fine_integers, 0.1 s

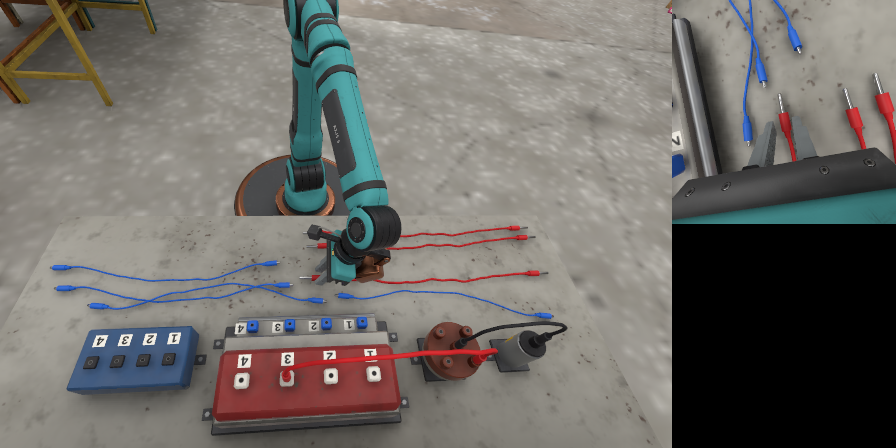R 586 -185 29, -18 -38 -91, -90 43 0, 24. Base. Camera 892 -355 720, -50 32 -81, 44 89 8
58561,-18482,2879,14769,-23253,3218,2359,0,0,0

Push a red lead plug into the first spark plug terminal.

58426,-18749,1560,14788,-23267,3230,2308,18,1,0
